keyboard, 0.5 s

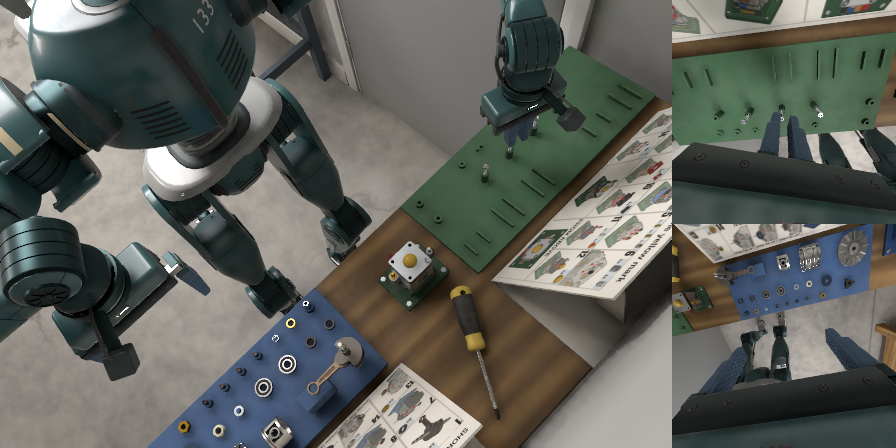R -333 590 162, 0 100 0, -74 0 -67, 110. L 133 793 491, 0 100 0, -92 0 -40, 12. Base. Camera 888, -18 89 41, 98 20 0

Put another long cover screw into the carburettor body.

L> d37 f14 w47 e3
